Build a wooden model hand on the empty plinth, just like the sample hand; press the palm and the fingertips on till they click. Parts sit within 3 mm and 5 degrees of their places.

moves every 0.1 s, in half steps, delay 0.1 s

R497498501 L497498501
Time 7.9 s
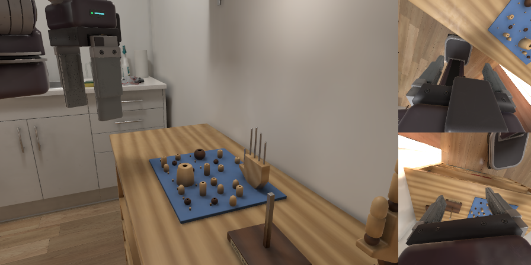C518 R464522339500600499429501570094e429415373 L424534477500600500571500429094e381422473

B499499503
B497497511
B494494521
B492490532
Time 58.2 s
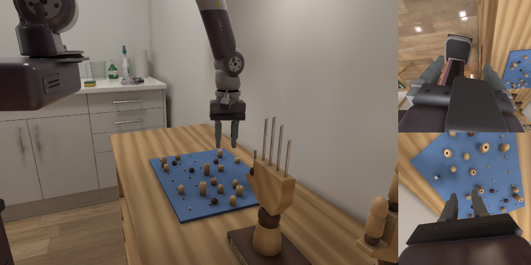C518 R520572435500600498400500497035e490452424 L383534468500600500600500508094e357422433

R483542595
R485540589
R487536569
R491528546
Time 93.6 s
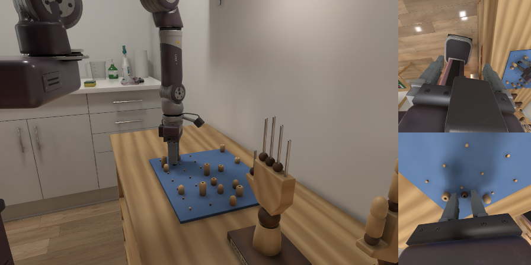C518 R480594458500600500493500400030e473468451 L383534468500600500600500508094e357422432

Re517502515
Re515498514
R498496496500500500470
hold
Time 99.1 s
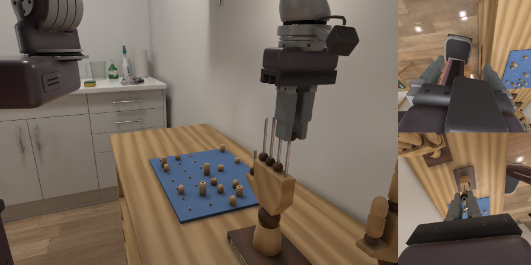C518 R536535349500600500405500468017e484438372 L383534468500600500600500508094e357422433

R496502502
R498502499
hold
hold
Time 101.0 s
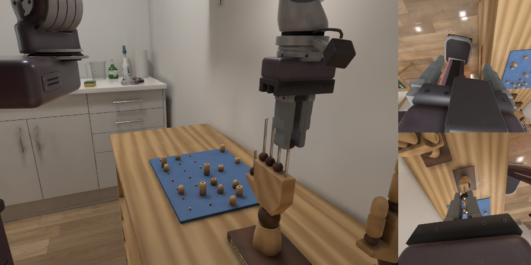C518 R536538349500600500405500468017e485441372 L383534468500600500600500508094e357422433

R499554502
R499540502
R497522501499500497515
R497510501501500498509
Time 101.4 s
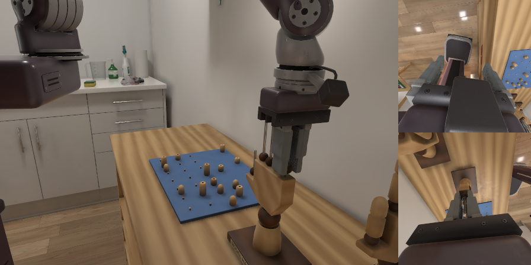C518 R536550349499600500405499468016e488447371 L383534468500600500600500508094e357422433

R497502501500500500500
hold
hold
hold
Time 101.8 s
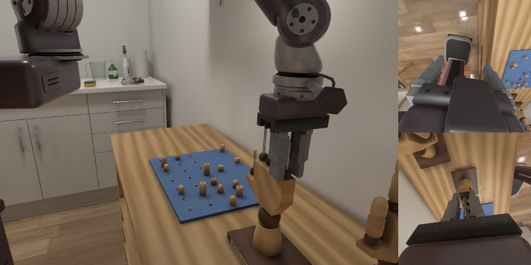C518 R536551349500600500405500468025e488448370 L383534468500600500600500508094e357422433

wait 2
R497476501
R497450501
R497422501
R497408505
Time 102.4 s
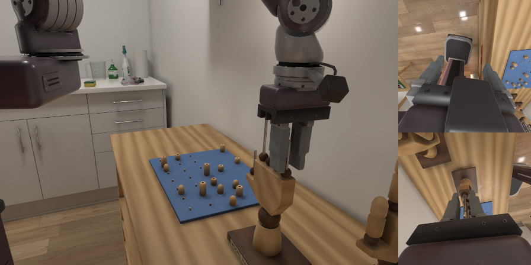C518 R536546349500600500405500468025e487444371 L383534468500600500600500508094e357422433

R490412524500504500500
R481430547502506501500
R472464574501508503500
R472496595499510502505
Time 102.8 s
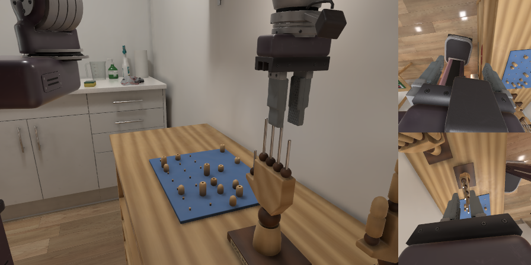C518 R535529354501600500404501471025e481432376 L383534468500600500600500508094e357422433

R475524601500510500500
R479540599502512501500
R483554592502512501500
R486562587502510501500
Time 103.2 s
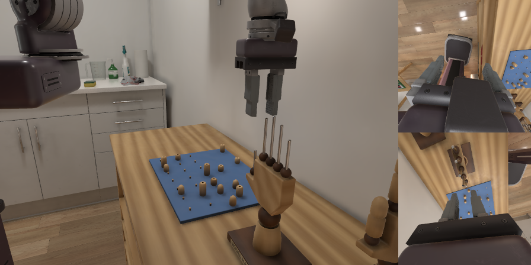C518 R530531372501600499403500477030e479428386 L383534468500600500600500508094e357422433

R489570582502510501500
R494574578500512500500
R495580571501512498500
R495584567501512498500
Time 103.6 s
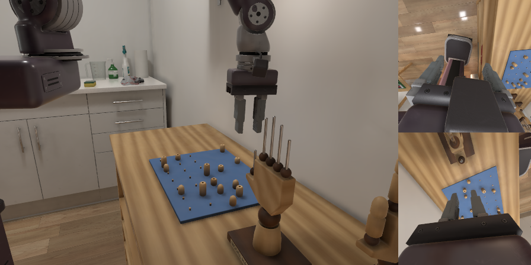C518 R528547393500600499401499487030e485435396 L383534468500600500600500508094e357422433

R498590559501510498500
R499594553501510498500
R498596543501512498500
R499596532501510498500
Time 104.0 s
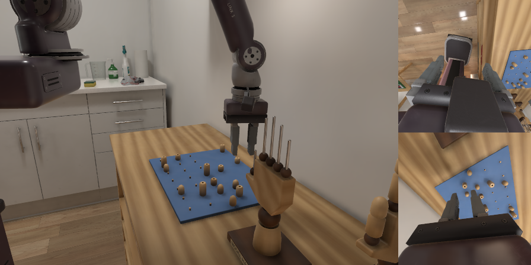C518 R528567406500600499400500495030e493449404 L383534468500600500600500508094e357422433

R498580520501506498500
R498558508
R498530503
hold
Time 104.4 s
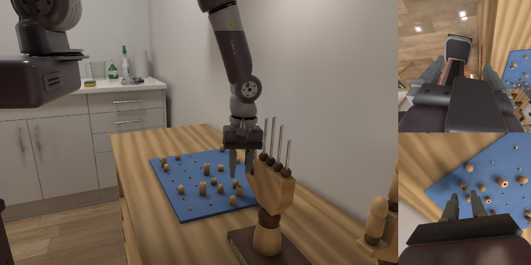C518 R528584410500600500400500500030e497464407 L383534468500600500600500508094e357422433

hold
hold
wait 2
R499498497
hold
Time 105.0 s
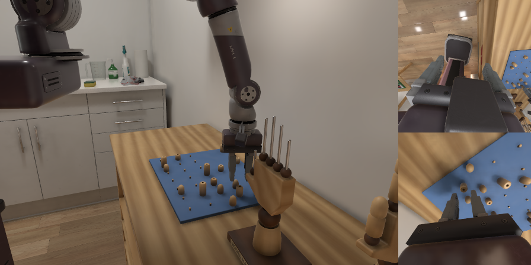C518 R528586411500600500400500500030e497466407 L383534468500600500600500508094e357422433

hold
hold
R499516495
R498532492
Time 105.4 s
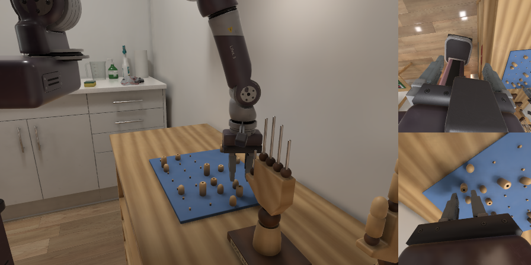C518 R529586410500600500400500500030e497466407 L383534468500600500600500508094e357422433

R497538494
R499534497
R498522499
hold
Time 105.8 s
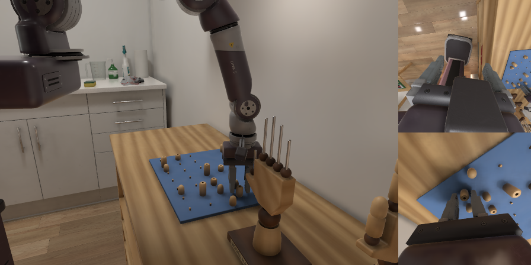C518 R528594409500600500400500500030e498473406 L383534468500600500600500508094e357422433

hold
R497496498500500500470
R498498499
hold
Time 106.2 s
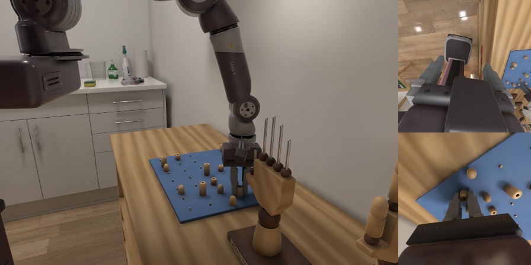C518 R528594409500600500400500500018e498474406 L383534468500600500600500508094e357422433

hold
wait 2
R498478499
R498454496
R496428491
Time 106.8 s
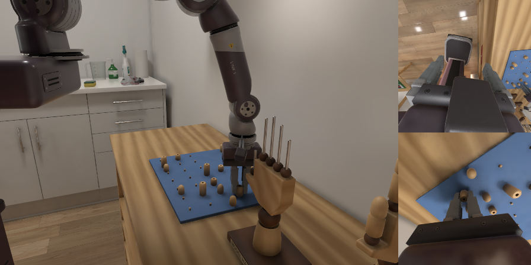C518 R528593409500600500400500500018e498472406 L383534468500600500600500508094e357422433

R497410482e492420486 Le500500500
R498402468
R498402457
R498408448
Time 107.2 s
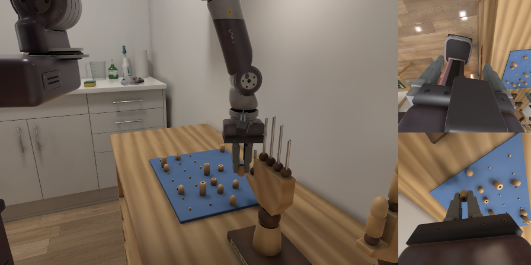C518 R528575405501600500400501500018e496455403 L383534468500600500600500508094e357422433

R501410440
R500416433
R499422427
R500430418
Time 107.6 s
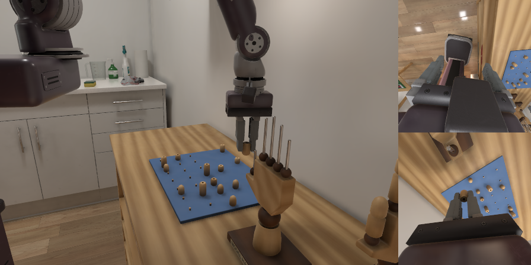C518 R528556393501600500400501500018e489440395 L383534468500600500600500508094e357422433

R500444418
R500470433
R502494453500500500500
R501504475
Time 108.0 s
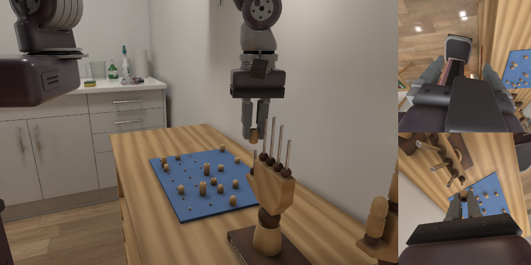C518 R528544377500600500400500500018e484434386 L383534468500600500600500508094e357422433

hold
hold
hold
hold
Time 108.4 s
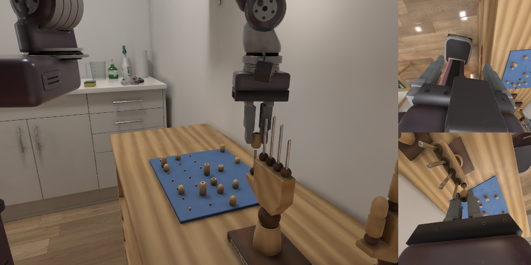C518 R529545373500600500400500500018e485435384 L383534468500600500600500508094e357422433

hold
R500502500
R501506503
R498508503
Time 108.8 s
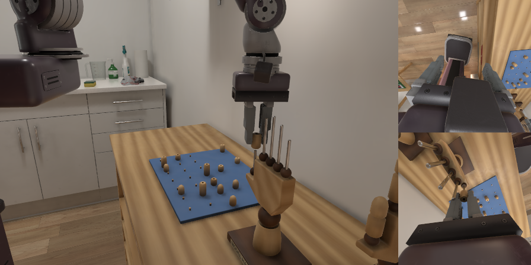C518 R529546374500600500400500500018e485435384 L383534468500600500600500508094e357422433

R499506502
R497504501
hold
R497502501
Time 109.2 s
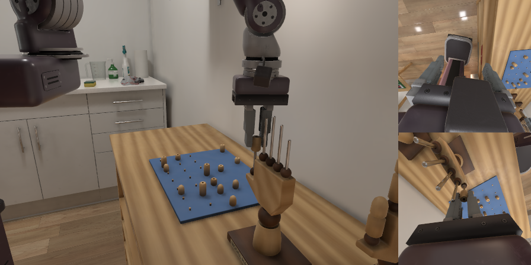C518 R529547374500600500400500500018e485436384 L383534468500600500600500508094e357422433

R498500499
R498500499
R499500497
hold
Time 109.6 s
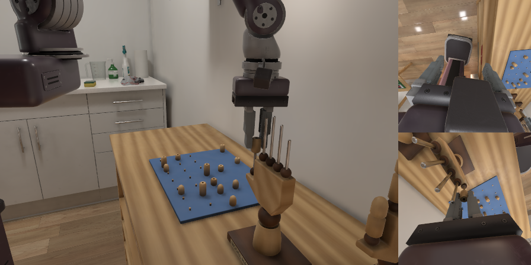C518 R529548374500600500400500500018e486436384 L383534468500600500600500508094e357422433

R497498501
R499500502
R498500503
R497500501
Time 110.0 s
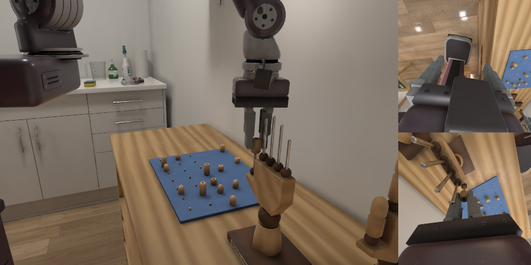C518 R529548374500600500400500500018e486437384 L383534468500600500600500508094e357422433

R497502501
hold
R498504499
hold
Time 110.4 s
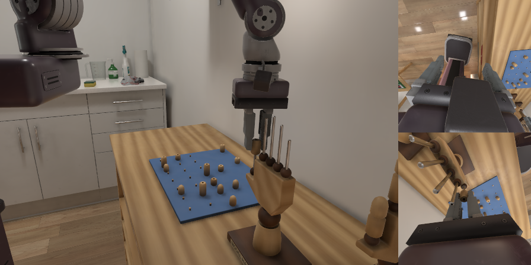C518 R529549374500600500400500500018e486437384 L383534468500600500600500508094e357422433

hold
R497498501
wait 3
R498510499
R498522499
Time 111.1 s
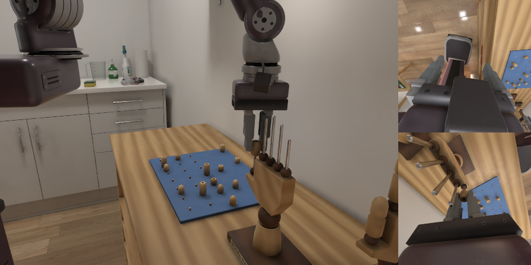C518 R529549374500600500400500500018e486438384 L383534468500600500600500508094e357422433

R497528501
R499528502
R497520501
R498510499500500500514
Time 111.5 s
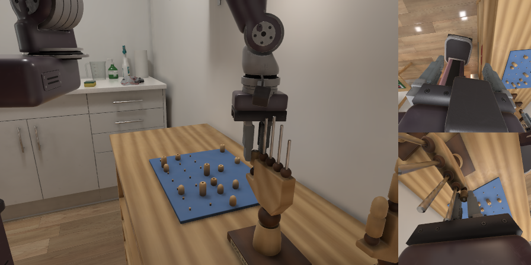C518 R529555374500600500400500500018e489442383 L383534468500600500600500508094e357422433

R497504501500500500509
hold
hold
hold
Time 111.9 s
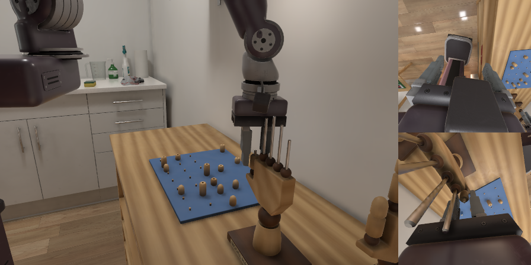C518 R529557374500600500400500500027e489443383 L383534468500600500600500508094e357422433

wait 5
R497478501
R497462501
R497462505
R496474511
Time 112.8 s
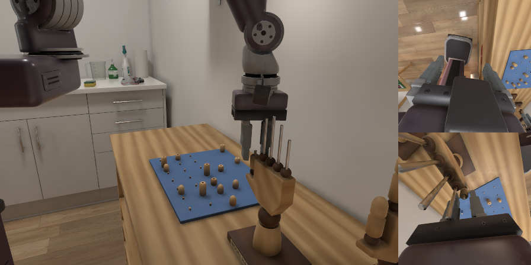C518 R529553374500600500400500500027e488440384 L383534468500600500600500508094e357422433

R489504531
R482532550500498500504
R472550563
R463556566500498500500
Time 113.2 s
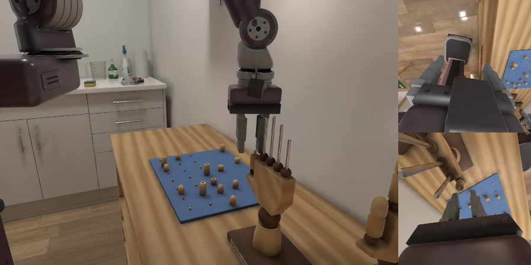C518 R527554381500600500400500499031e488439388 L383534468500600500600500508094e357422433

R456558567
R451558564500498500500
R448556560
R445558558501498498500
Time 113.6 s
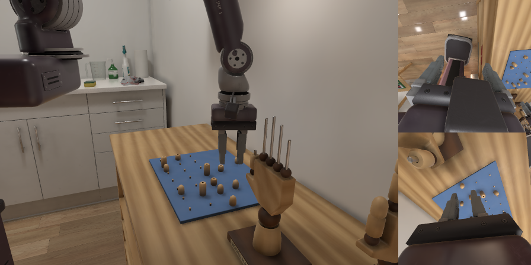C518 R518567395500600499400500498031e491445396 L383534468500600500600500508094e357422433

R444558551501498498500
R447556543
R457548533
R473534519
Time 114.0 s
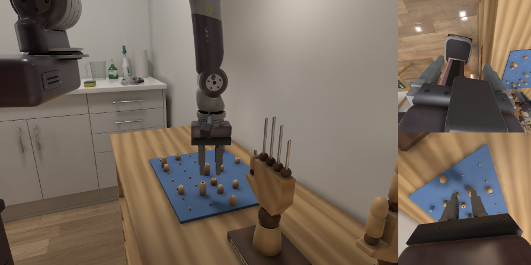C518 R507580407500600500400500497031e492454405 L383534468500600500600500508094e357422433

R486516508500498500500
hold
hold
hold
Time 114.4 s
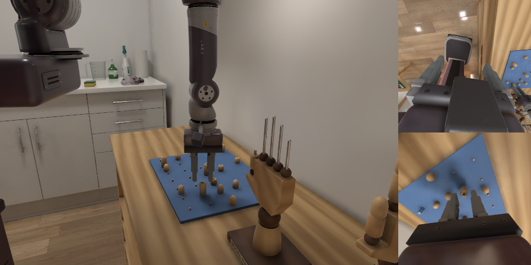C518 R504585409500600500400500496031e493459408 L383534468500600500600500508094e357422433

hold
hold
R500518500
R500536500e518538501 Le500500500
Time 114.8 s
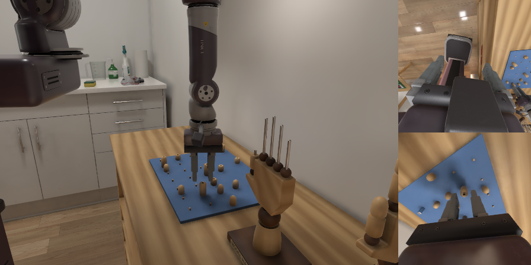C518 R504585409500600500400500496031e493459408 L383534468500600500600500508094e357422433

R500542500e524542503 Le498500499
R500538500e518538501
R498522499
R497506498
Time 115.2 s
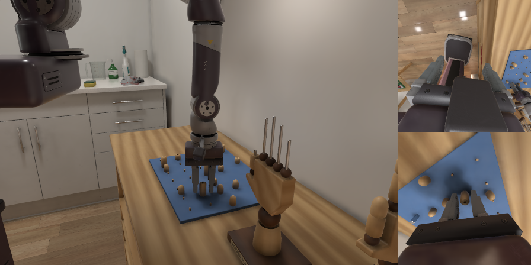C518 R504595409499600500400499496031e497467408 L383534468500600500600500508094e357423432

hold
R498498499500500500469
hold
hold
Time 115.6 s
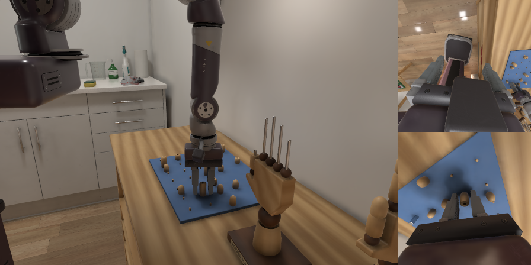C518 R504595409500600500400500496019e497468408 L383534468500600500600500508094e357423432

hold
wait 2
R498478499
R499454497
R502428492500496500500
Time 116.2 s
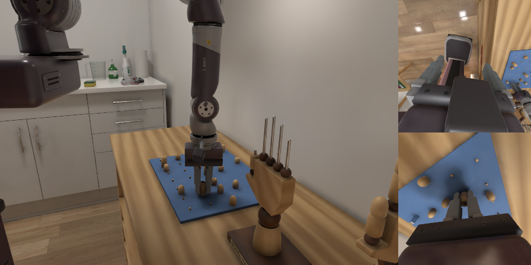C518 R504593409500600500400500496018e497466408 L383534468500600500600500508094e357423432

R507408483500492500500e473418482
R512402472500492500500e465414472
R517402464502490501500
R525404457501488503500
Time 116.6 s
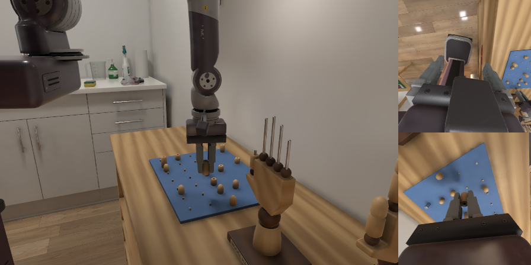C518 R506575406501600500400501491018e491449405 L383534468500600499600500508094e357423432

R529408452499488502500
R529412447499490502500
R532414442499490502500
R534418439499490502500
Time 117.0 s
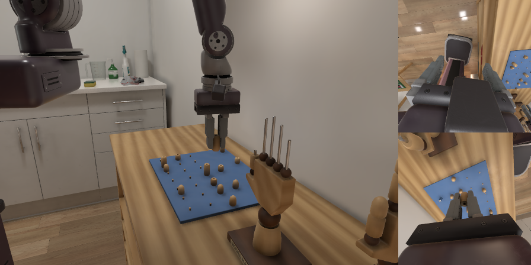C518 R512555396501600501401501483018e483433397 L383534468500600500600500508094e357423432

R538418436500488500500
R539424435500488500500
R542426432499488502500
R546434430499490502500
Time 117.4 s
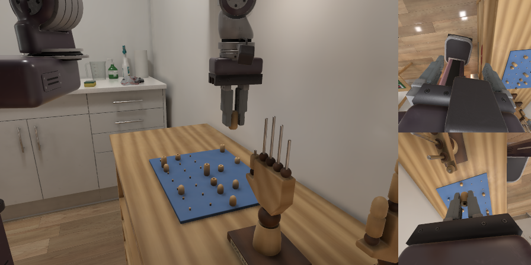C518 R520537382501600501403501475018e477425390 L383534468500600500600500508094e357423432

R546446430500490500500
R537470441
R526492460498498499500
R512500479
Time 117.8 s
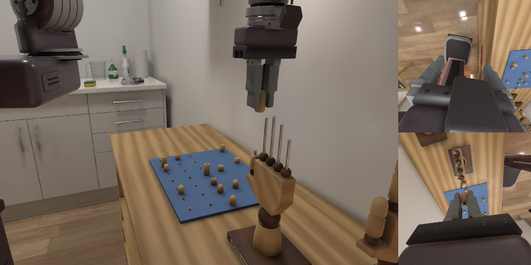C518 R529526368500600501405500469018e478425383 L383534468500600500600500508094e357423432

hold
R497498501
hold
hold
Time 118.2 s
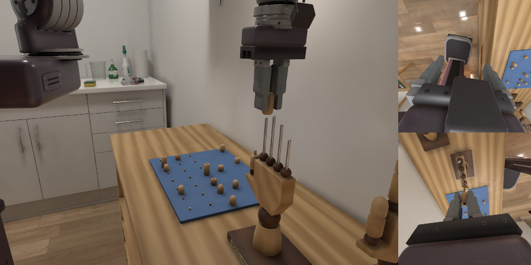C518 R531527366500600500405500469018e478427382 L383534468500600500600500508094e357423432

R499504502
R497508501
R497508501
R497506501
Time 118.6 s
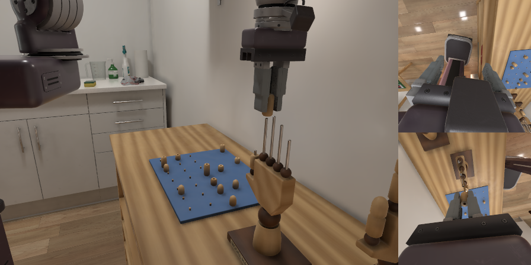C518 R531528366500600500405500469018e479427382 L383534468500600500600500508094e357423432

R496504502
R496502502
hold
R497502501
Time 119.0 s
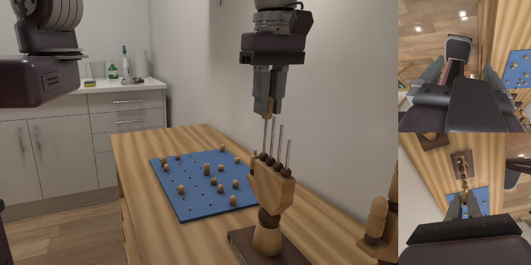C518 R531529366500600500405500469018e479428382 L383534468500600500600500508094e357423432

R498502499
R498500499
R498500499
R497500501
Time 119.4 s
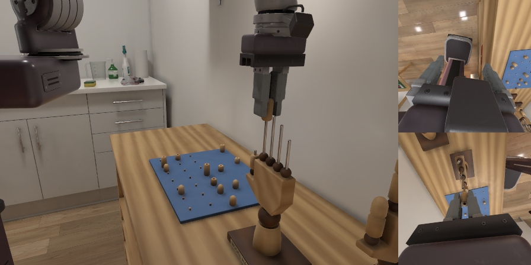C518 R531530366500600500405500469018e480428382 L383534468500600500600500508094e357423432

hold
R498498503
R499500502
R497502501
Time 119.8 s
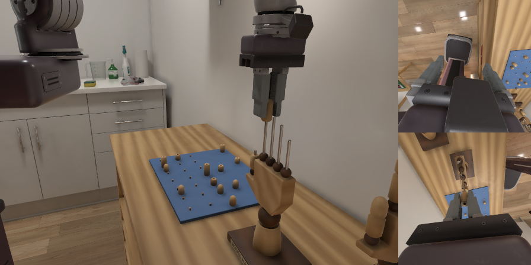C518 R531530366500600500405500469018e480428382 L383534468500600500600500508094e357423432

R497502501
R497504501
hold
hold
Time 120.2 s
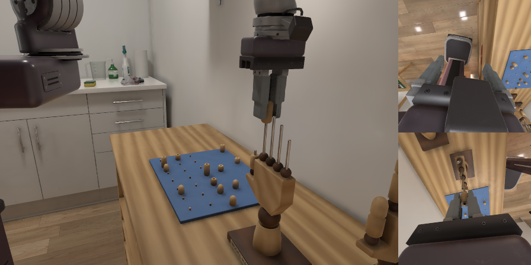C518 R531531366500600500405500469018e480429382 L383534468500600500600500508094e357423432

hold
R497518501
R497540501
R497558501
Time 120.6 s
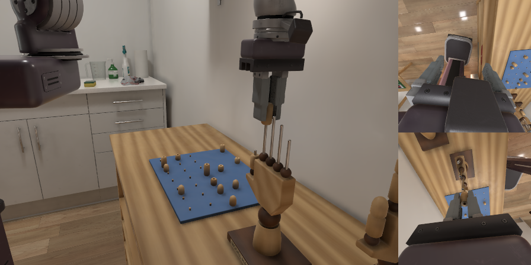C518 R531532366500600500405500469018e481430381 L383534468500600500600500508094e357423432

R497560501
R497546501
R497526501500500500515
R497508501500500500509
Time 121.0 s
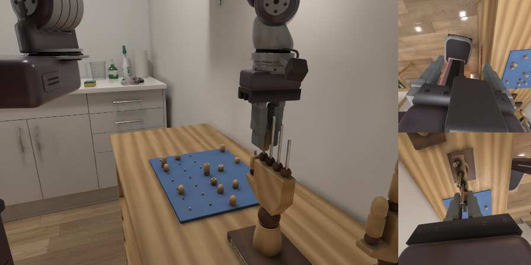C518 R531545366500600500405500469018e485437380 L383534468500600500600500508094e357423432

R497500501
hold
hold
hold
R498476499
